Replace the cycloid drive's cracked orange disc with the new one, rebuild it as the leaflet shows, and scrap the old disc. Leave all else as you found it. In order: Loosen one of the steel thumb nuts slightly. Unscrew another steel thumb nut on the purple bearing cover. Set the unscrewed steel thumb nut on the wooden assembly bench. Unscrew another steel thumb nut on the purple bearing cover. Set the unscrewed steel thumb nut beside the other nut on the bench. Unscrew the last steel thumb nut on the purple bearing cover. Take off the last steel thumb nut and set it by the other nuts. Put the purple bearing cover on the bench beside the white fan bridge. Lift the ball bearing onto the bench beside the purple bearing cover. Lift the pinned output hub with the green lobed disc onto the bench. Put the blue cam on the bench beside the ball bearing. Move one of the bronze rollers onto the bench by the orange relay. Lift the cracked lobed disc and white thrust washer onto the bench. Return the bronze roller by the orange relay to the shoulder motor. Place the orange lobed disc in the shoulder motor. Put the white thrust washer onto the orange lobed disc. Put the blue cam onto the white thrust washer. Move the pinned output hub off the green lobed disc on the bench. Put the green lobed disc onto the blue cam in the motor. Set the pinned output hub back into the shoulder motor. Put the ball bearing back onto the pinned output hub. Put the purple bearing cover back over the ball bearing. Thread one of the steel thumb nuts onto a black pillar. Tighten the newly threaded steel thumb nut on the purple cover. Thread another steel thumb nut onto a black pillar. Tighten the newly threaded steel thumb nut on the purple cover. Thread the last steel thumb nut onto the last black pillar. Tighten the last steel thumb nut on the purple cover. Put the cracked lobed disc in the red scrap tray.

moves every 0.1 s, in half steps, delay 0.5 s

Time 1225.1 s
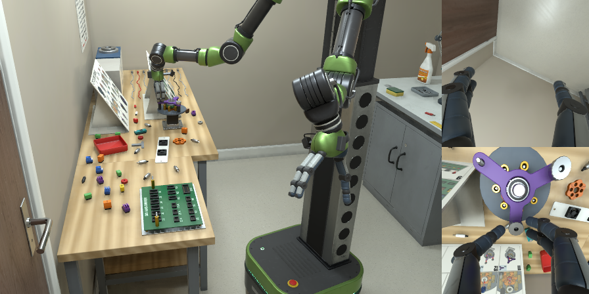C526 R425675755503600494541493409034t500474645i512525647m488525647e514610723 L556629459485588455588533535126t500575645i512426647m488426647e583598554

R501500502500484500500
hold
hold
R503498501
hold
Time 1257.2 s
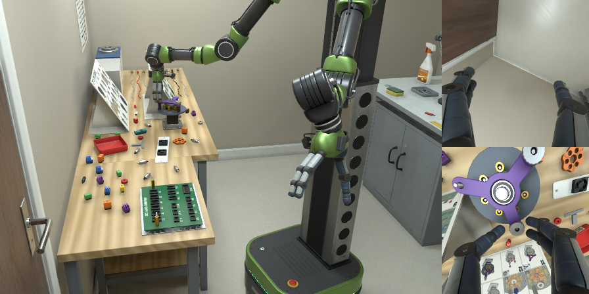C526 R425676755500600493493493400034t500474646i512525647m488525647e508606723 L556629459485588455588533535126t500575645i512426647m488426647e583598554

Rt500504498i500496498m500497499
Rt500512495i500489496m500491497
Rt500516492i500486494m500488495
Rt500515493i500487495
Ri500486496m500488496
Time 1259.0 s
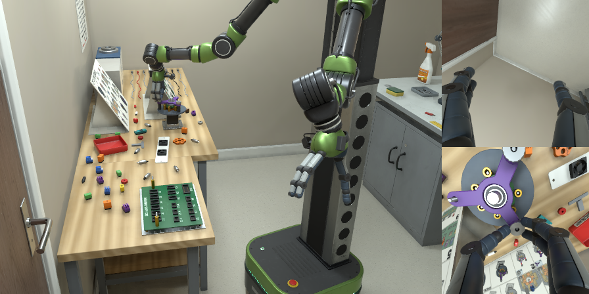C526 R426676755498600494468493406016t500484645i512517647m488517646e505604724 L556629459485588455588533535126t500575645i512426647m488426647e583598554

R503498501500554500500
R503496501500554500500t500514494i500486494m500491496
R504498499499554498500t500513495i500487495
R504498499499554498500t500515494i500486494m500490496
R504498499500554500500t500516493i500485494
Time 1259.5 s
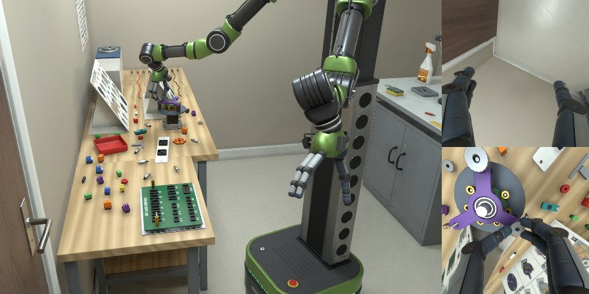C526 R426676755495600495432493427012t500486644i512515647m488514646e499599726 L556629459485588455588533535126t500575645i512426647m488426647e583598554

R504498499500554500500t500514494i500486494
R504498499500554500500t500513495i500487495m500492497
R502498499498554501500t500512495i500488495m500493497
R503498498498554501500t500513495i500487495m500492497
R503498498500554500500t500512495i500488495m500493497
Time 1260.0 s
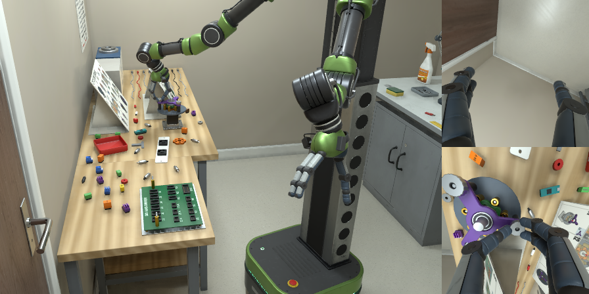C526 R426676755494600498408493462011t500486644i512515646m488514645e494593729 L556629459485588455588533535126t500575645i512426647m488426647e583598554

R503498498500554500500t500514494i500486494m500491496
R502498499500554500500t500512495i500488495m500493497
R502498499498554501500
R502496499498554501500t500512496m500493498
R502496499498554501500t500513495i500488495
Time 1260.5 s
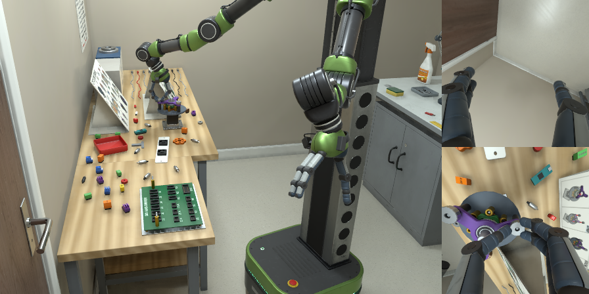C526 R426676754493600501400493503012t500486644i512515646m488514645e491588732 L556629459485588455588533535126t500575645i512426647m488426647e583598554

R500496500500554500500t500515494i500486494m500491497
R500496500500554500500
R500496500500554500500t500513495i500488495m500493497
R500496500498556501500t500515493i500486494m500492496
R500496500499554503500t500517492i500485493m500490496
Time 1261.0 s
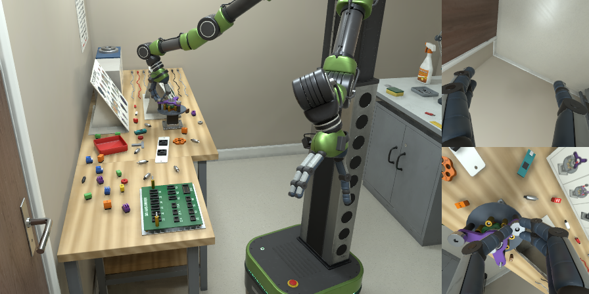C526 R426676754494600503410493544009t500487644i512514646m488513645e490587735 L556629459485588455588533535126t500575645i512426647m488426647e583598554

R501496502499554503500
R501496502501554502500t500515493i500486494m500491496
R501496502500554500500t500517492i500485493m500490496
R500496500500554500500
R500496500499554503500
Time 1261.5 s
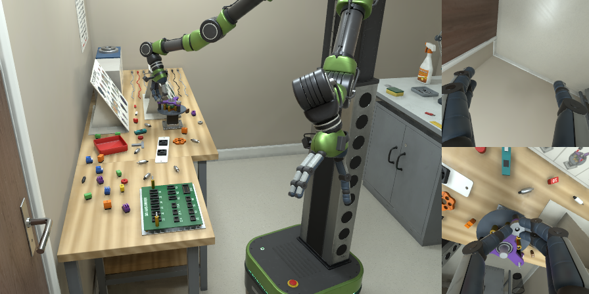C526 R426676754497600505436494577009t500487644i512514646m488513645e493590737 L556629459485588455588533535126t500575645i512426647m488426647e583598554

R500496500499554503500
R499496503501554502500t500511496i500489496m500494498
R499496503500554500500t500510496
R499496503500556500500t500512495
R499496503501556502500t500514494i500487495m500492497
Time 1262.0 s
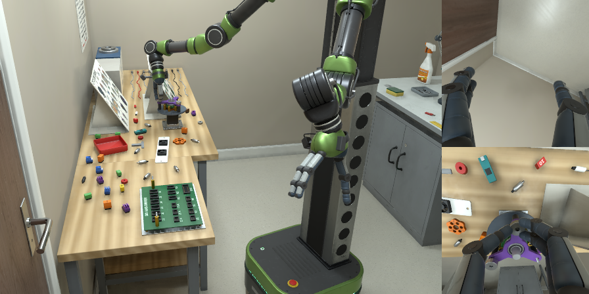C526 R426676753499600507473493596009t500487644i512514646m488513645e499596736 L556629459485588455588533535126t500575645i512426647m488426647e583598554

R499498503501554502500t500516493i500485494m500490496
R499498503501554502500t500517492i500485493m500489495
R499496503501554502500
R499496503501554502500
R501496504501554502500
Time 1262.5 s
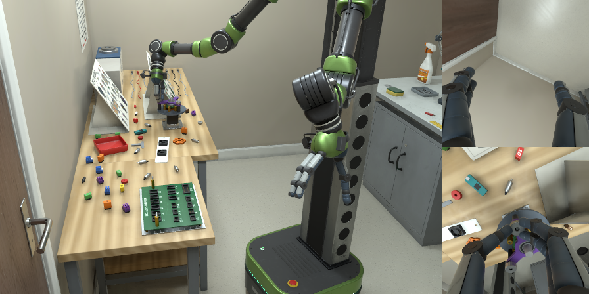C526 R425676753502600506516493599009t500487644i512514646m488513645e505601735 L556629459485588455588533535126t500575645i512426647m488426647e583598554

R501496504500554500500
R501496504500554500500
R501496504501556502500
R502496503501556502500
R502498503501556502500
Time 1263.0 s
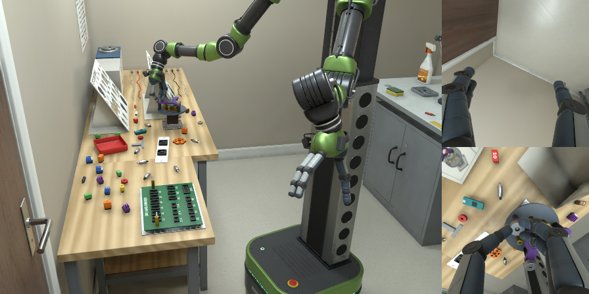C526 R425676753504600506555493583009t500487644i512513646m488513645e511606733 L556629459485588455588533535126t500575645i512426647m488426647e583598554

R504498502500554500500
R504498502502554499500
R506498501502554499500i500489495m500486494
R506498501502552499500
R506496498500548500500
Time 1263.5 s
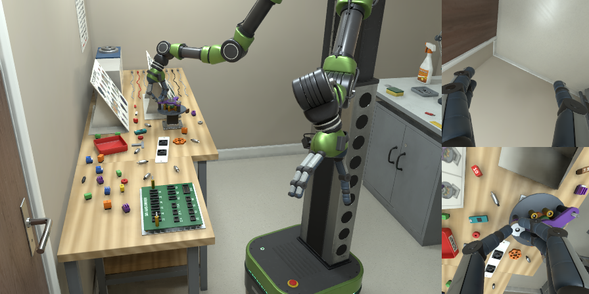C526 R425676754506600503585494553009t500487644i512512645m488514645e516610730 L556629459485588455588533535126t500575645i512426647m488426647e583598554

R506496498500538500500
R506496498500528500500
R505496497502516499500
R505496497m500484493
hold
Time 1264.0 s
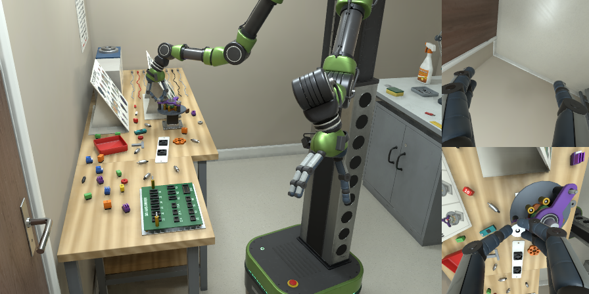C526 R424676755507600500599493515009t500487644i512511645m488516646e519612728 L556629459485588455588533535126t500575645i512426647m488426647e583598554

hold
Rt500508497i500495498m500491497
Rt500501500i500501500m500500501
Rt500498500i500502500m500501500
Rt500497500i500503500m500502500
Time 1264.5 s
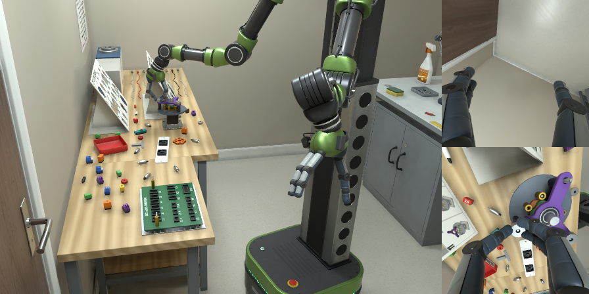C526 R424676755506600500600494499009t500487644i512511645m488516646e520613726 L556629459485588454588533535126t500575645i512426647m488426647e583598554

Rt500497499i500504499m500503499
Rt500492500i500510500m500508500
Rt500490500i500512500
Rt500492501i500512501m500504501
Rt500496501i500505501m500501500
Ri500501501
hold
Ri500499500
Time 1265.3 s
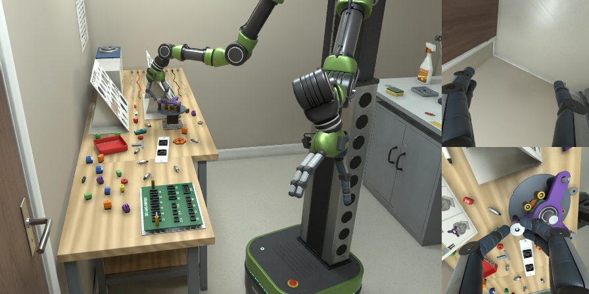C526 R425676754506600500600494498020t500482644i512517645m488521646e520613726 L556629459485588455588533535126t500575645i512426647m488426647e583598554

Ri500499500
hold
hold
hold
hold
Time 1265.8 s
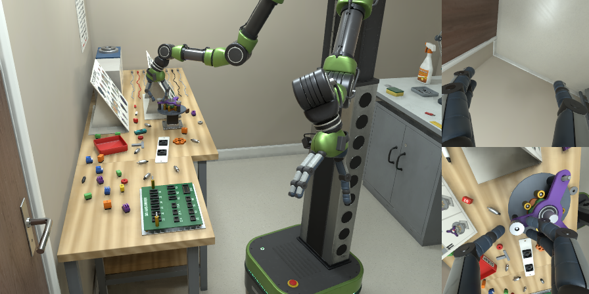C526 R425676754507600500600493499035t500474646i512526647m488525646e520613726 L556629459485588455588533535126t500575645i512426647m488426647e583598554

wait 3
R501496502 L501494502
R501482502e498482501 L501482502e499482498
R501464502e498464501 L501464502e499464498
R503450501e500450500 L503450501e499450498
R503450501e500448500 L504450502e499448498
R503458501e497454499 L504458502e499454498
Re497470499
R501490502 L501490502
hold
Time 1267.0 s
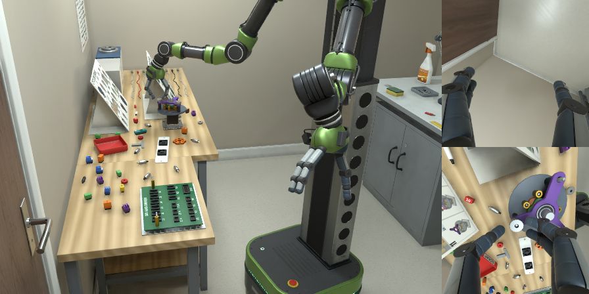C526 R425672754507600500600493499034t500474646i512525647m488525646e520610726 L556625459485588455588533535126t500575645i512426647m488426647e583596554

hold
hold
hold
R503498501500492500500t500498500i500502500m500502500
R503498501500484500500
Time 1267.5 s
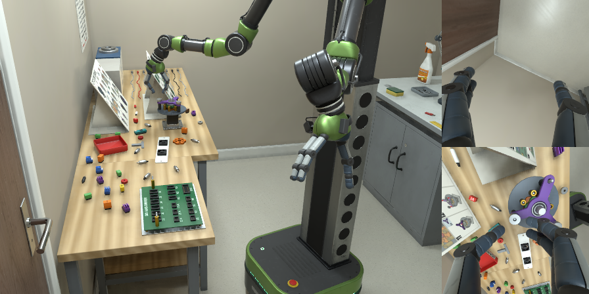C526 R425666754507600500600493499034t500474646i512525647m488525646e520602726 L556619459485588455588533535126t500575645i512426647m488426647e583588554

R502498499500472500500
R502498499498460501500
R502498499498444501500
R503498501500432500500
R503498501500424500500
R503498501500418500500
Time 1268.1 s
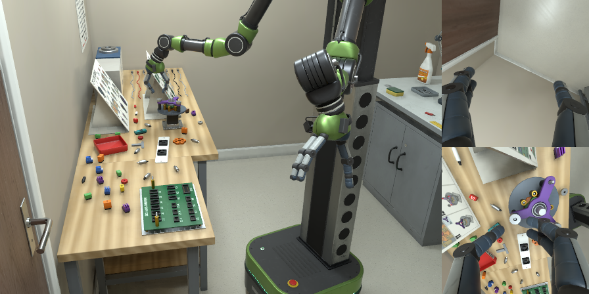C526 R425665754507600500600493503037t500472646i512526647m488526646e520602726 L556618459485588455588533535126t500575645i512426647m488426647e583588554

R504500499498416501500
R504500499498414501500
R506500501498414501500
R504498502500414500500
R503498501499416498500
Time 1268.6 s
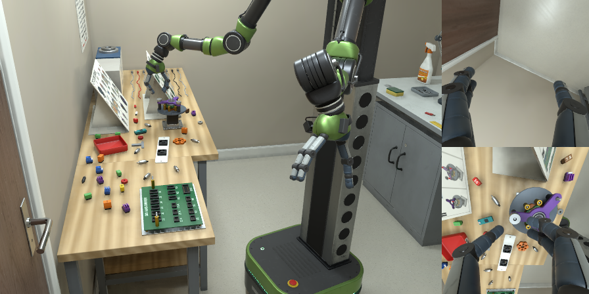C526 R425665754506600503589493544038t500472646i512527647m488527646e518600729 L556618459485588455588533535126t500575645i512426647m488426647e583588554

R503496501499416498500
R504496499499414498500
R506496501500414500500
R504498499500414500500
R504498502500416500500
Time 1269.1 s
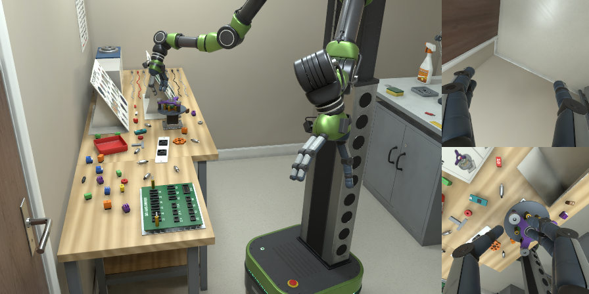C526 R426666754502600506543493590038t500472646i512527647m488527646e511595733 L556618459485588455588533535126t500575645i512426647m488426647e583588554

R504498502499416498500
R504498502499416498500
R506496501500414500500
R510496500500414500500
R516496501502414499500
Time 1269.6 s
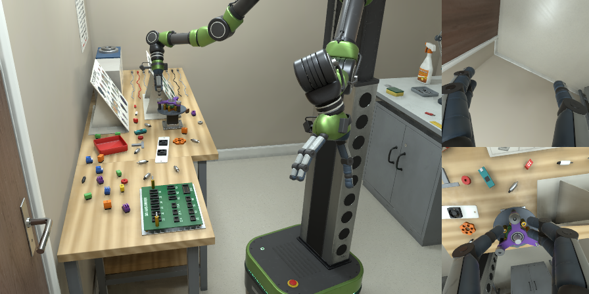C526 R426666754498600507478493597038t500472646i512527647m488527646e501587736 L556618459485588455588533535126t500575645i512426647m488426647e583588554

R519496504502414499500
R526496506500416500500
R530500508500416500500
R533500509500414500500
R539500507502414499500
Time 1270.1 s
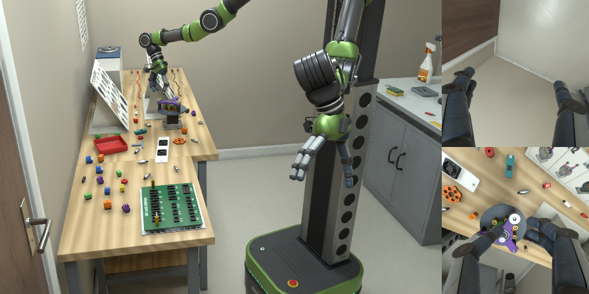C526 R426666754494600504422493563038t500472646i512527647m488527646e493579736 L556618459485588455588533535126t500575645i512426647m488426647e583588554

R546496507502414499500
R550496509502416499500
R551496511500416500500
R551498511500416500500
R551500511500414500500
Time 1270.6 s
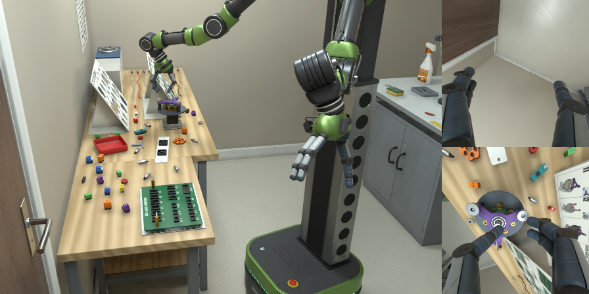C526 R431665756493600500400493501038t500472646i512527647m488527646e498586732 L556618459485588455588533535126t500575645i512426647m488426647e583588554

R553500510502414499500
R553500510502414499500
R554500511502416499500
R552500512500418500500
R552502512500422500500
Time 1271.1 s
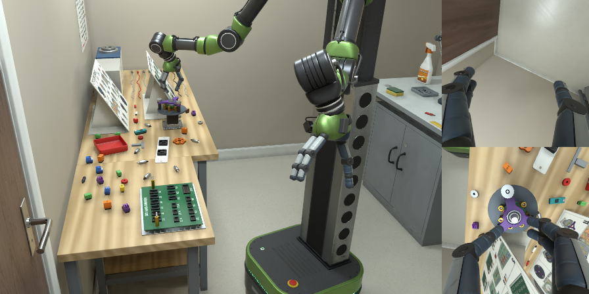C526 R441665757494600496420493440038t500472646i512527647m488527646e514599726 L556618459485588455588533535126t500575645i512426647m488426647e583588554

R551504511501426502500
R550506509501430502500
R550510509501436502500
R549512507500440500500
R546518507500446500500
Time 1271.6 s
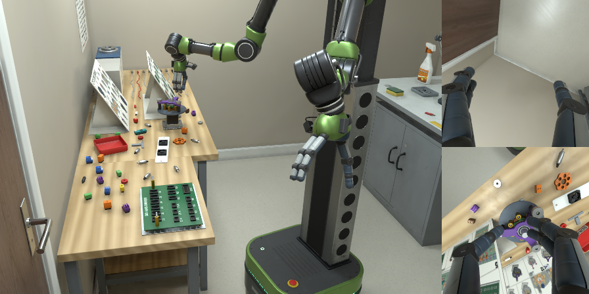C526 R453665759499600493474493404038t500472646i512527647m488527646e532607721 L556618459485588455588533535126t500575645i512426647m488426647e583588554

R540520509500452500500
R535526508500456500500
R530528508498460501500
R528530505498466501500
R523532506501472502500
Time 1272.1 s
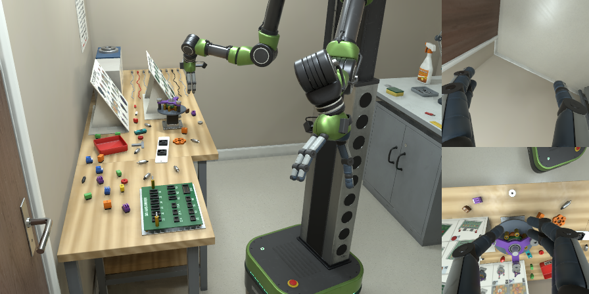C526 R464667761502600494527494404038t500472646i512527647m488527646e549611717 L556618459485588455588533535126t500575645i512426647m488426647e583588554

R518534505500476500500
R512536504500480500500
R507538503500486500500
R503540501500492500500
R501540502
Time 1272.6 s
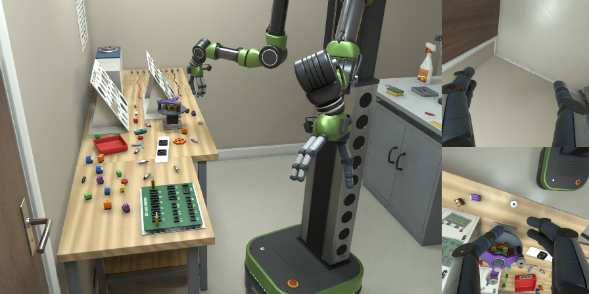C526 R472672762504600494558493419038t500472646i512527647m488527646e557612714 L556618459485588455588533535126t500575645i512426647m488426647e583588554

R501540502
R501540502
R501540502
R503540501
R503538501
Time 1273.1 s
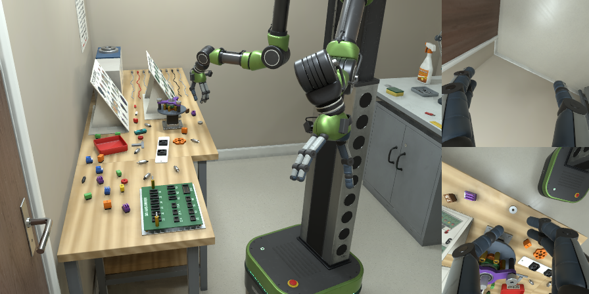C526 R474681763505600495569493428038t500472646i512527647m488527646e559612713 L556618459485588455588533535126t500575645i512426647m488426647e583588554

R503536501
R503534501
R501532502
R501530502
R499526503
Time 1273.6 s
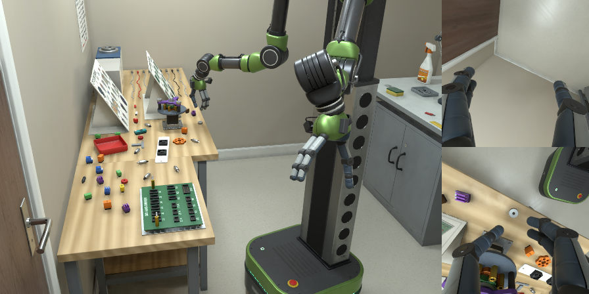C526 R474690763505600495569493428038t500472646i512527647m488527646e558612714 L556618459485588455588533535126t500575645i512426647m488426647e583588554

R501524502501498502500
R501520502
R501516502
R501510502
R501506502
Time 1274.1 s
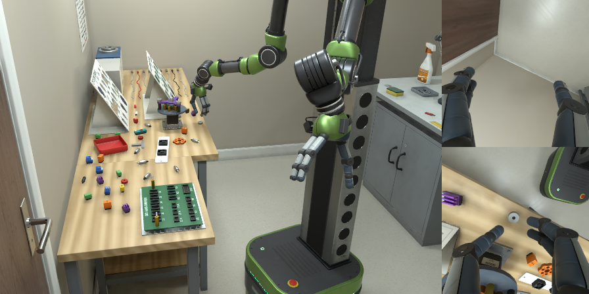C526 R474697762505600495569493428038t500472646i512527647m488527646e556612715 L556618459485588455588533535126t500575645i512426647m488426647e583588554

R501504502
hold
hold
hold
hold
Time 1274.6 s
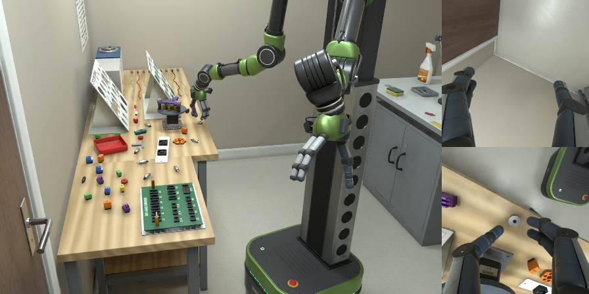C526 R474702763505600496570494429038t500472646i512527647m488527646e554612715 L556618459485588455588533535126t500575645i512426647m488426647e583588554

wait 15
R501502502
R501506502
R499510503
R501512504
R501514504
R501516504
R499516503
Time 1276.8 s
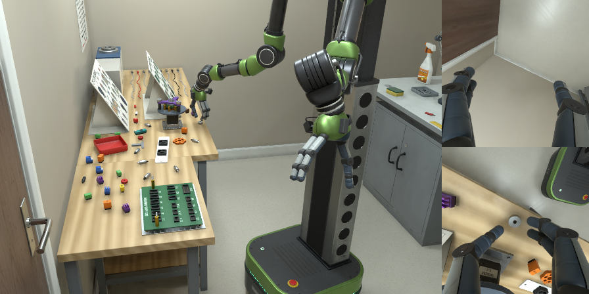C526 R474703763504600496570494429038t500472646i512527647m488527646e554612715 L556618459485588455588533535126t500575645i512426647m488426647e583588554

R501516502
R503514501
R503510501
R503508501
R501506502
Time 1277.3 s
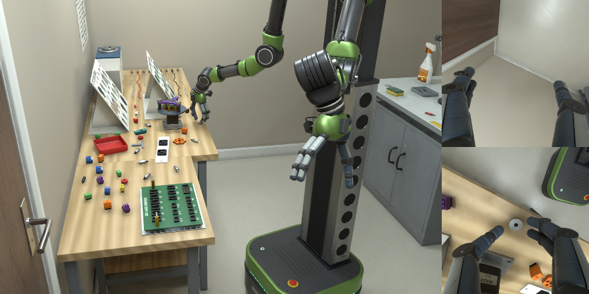C526 R474706763504600496570494429038t500472646i512527647m488527646e553612716 L556618459485588455588533535126t500575645i512426647m488426647e583588554

R501504502
hold
R501502502
hold
hold
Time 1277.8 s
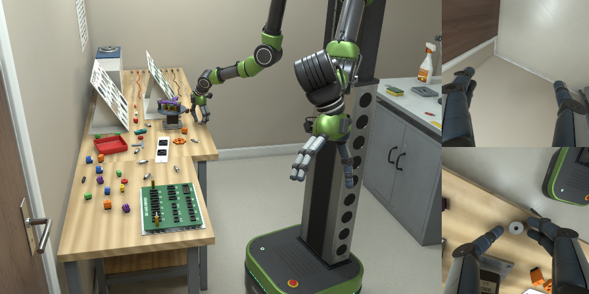C526 R474708763505600496570494429038t500472646i512527647m488527646e552612717 L556618459485588455588533535126t500575645i512426647m488426647e583588554

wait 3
R501502502
hold
hold
Rt500504500i500495500m500496500
Rt500505500
Ri500495500m500496500
Rt500505500i500495500m500496500
Rt500505500i500495500m500496500
Rt500505500i500495500m500496500
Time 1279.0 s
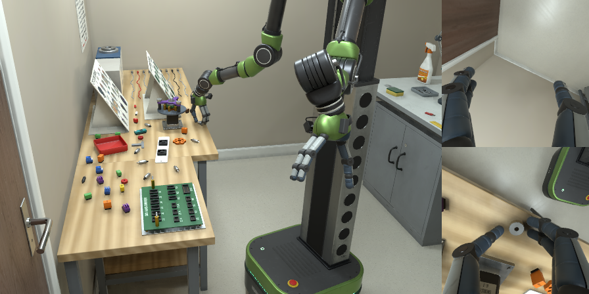C526 R474709763504600496570494429038t500472645i512527647m488527646e551612717 L556618459485588455588533535126t500575645i512426647m488426647e583588554

Rt500505500i500495500m500496500
Rt500505500i500494500m500496500
Rt500499500i500499499m500496500
Rt500499500i500500499m500495500
Rt500504499i500496499m500499500
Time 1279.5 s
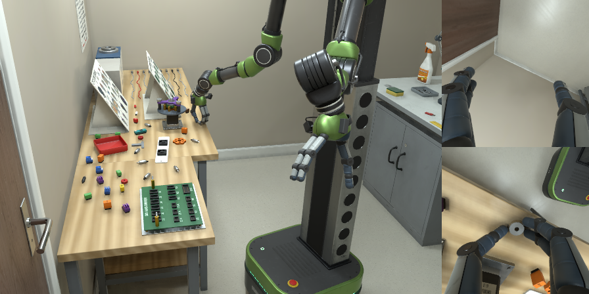C526 R474709763504600496570494429024t500479645i512519647m488521646e551612717 L556618459485588455588533535126t500575645i512426647m488426647e583588554

Rt500508498i500493498m500498499
Rt500511497i500491498m500496498
Rt500508497i500492498
R501500502t500508497m500495498
R501498502t500508497i500491497m500494498
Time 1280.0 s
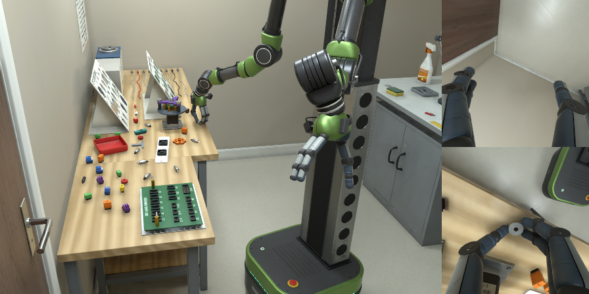C526 R474709763504600496570494429019t500481645i512518647m488516647e551612717 L556618459485588455588533535126t500575645i512426647m488426647e583588554

R501496502
R501492502
R498488501
R501484502
R501482502
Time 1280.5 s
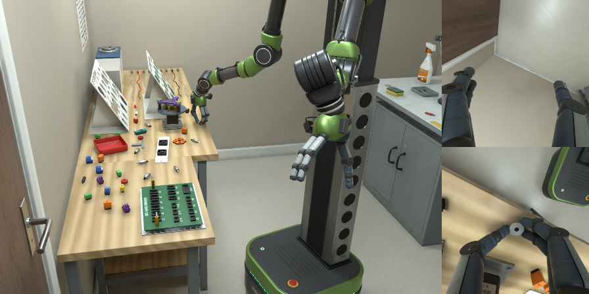C526 R474709763504600496570494429017t500483645i512517647m488517646e551612717 L556618459485588455588533535126t500575645i512426647m488426647e583588554

R501482502
R501484502
R501488502
hold
R499496503
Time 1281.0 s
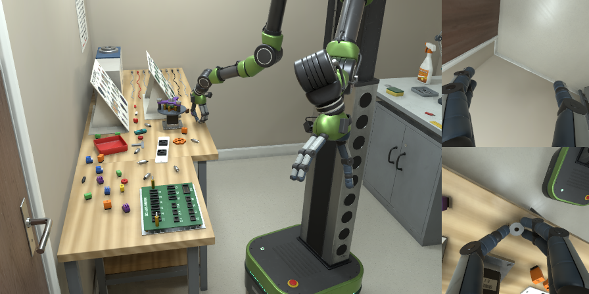C526 R474707763504600496570494429017t500483645i512517647m488517646e552612717 L556618459485588455588533535126t500575645i512426647m488426647e583588554

hold
hold
hold
hold
hold
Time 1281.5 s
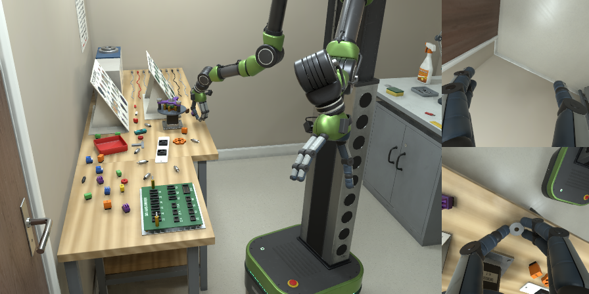C526 R474704763505600496570494429017t500483645i512517647m488517646e553612716 L556618459485588455588533535126t500575645i512426647m488426647e583588554

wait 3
R501494502
R501488502
R501482502
R500476500
R498466501
R497458502
R497446502497498499500
R497438502
R495430503500498500500
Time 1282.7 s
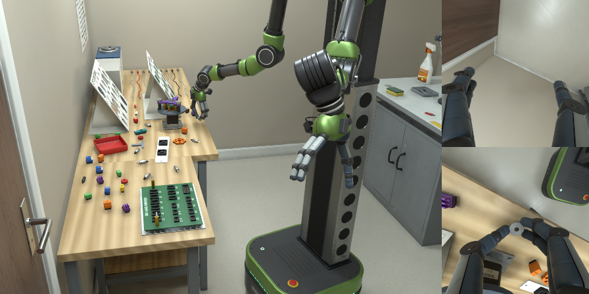C526 R474703763504600496570494429017t500483645i512517647m488517646e554612716 L556618459485588455588533535126t500575645i512426647m488426647e583588554

R492426503500498500500
R492422503
R492424503499498498500
R492424503
R491428504500498500500
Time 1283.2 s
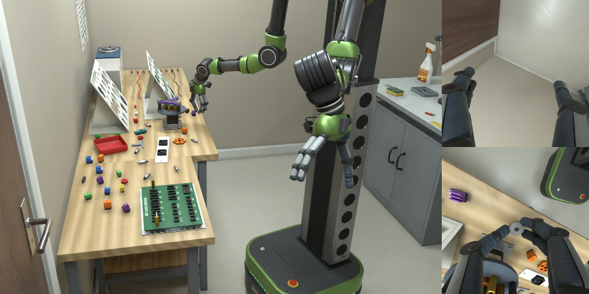C526 R473693763504600495570493429017t500483645i512517647m488517646e556612714 L556618459485588455588533535126t500575645i512426647m488426647e583588554

R483438507500498500500
R472452509
R457468515
R445482519
R437494522
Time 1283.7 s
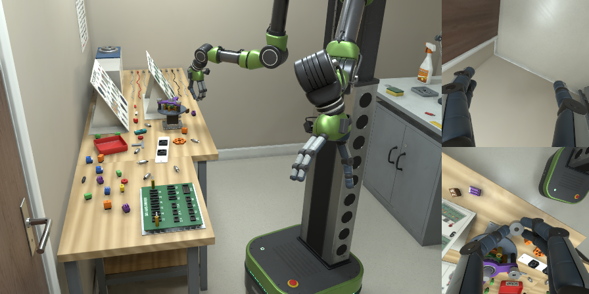C526 R471676763505600495571493430017t500483645i512517647m488517646e557612714 L556618459485588455588533535126t500575645i512426647m488426647e583588554

R434500521
R438500519
R441498517
R450498515
R456500514
